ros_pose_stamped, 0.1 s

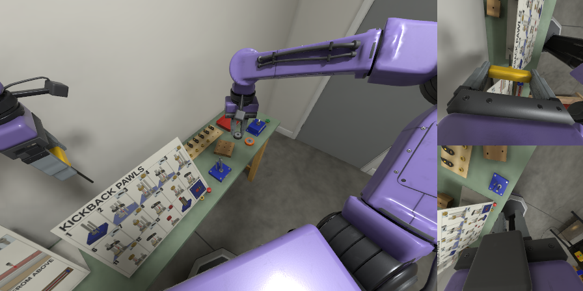R 459 -222 324, 0 1 -100, -33 -94 -1, 22. L 424 237 416, 0 1 -100, -91 -41 -1, 83. Base. Camera 123 -28 692, 61 -22 -76, -35 -94 0
right_pose: {position: {x: 0.4592, y: -0.2221, z: 0.3237}, orientation: {x: -0.986, y: 0.169, z: 0.001, w: 0.003}}
right_gripper: {position: 0.0225}
left_pose: {position: {x: 0.4244, y: 0.2373, z: 0.4162}, orientation: {x: -0.840, y: 0.542, z: 0.000, w: 0.004}}
left_gripper: {position: 0.0830}
base: {forward: 0.0000, left: 0.0000, turn_left: 0.000}

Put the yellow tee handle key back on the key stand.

right_pose: {position: {x: 0.4600, y: -0.2208, z: 0.3242}, orientation: {x: -0.986, y: 0.169, z: 0.001, w: 0.002}}
left_pose: {position: {x: 0.4235, y: 0.2387, z: 0.4161}, orientation: {x: -0.843, y: 0.538, z: 0.000, w: 0.004}}
left_gripper: {position: 0.0734}
base: {forward: 0.0000, left: 0.0000, turn_left: -0.016}
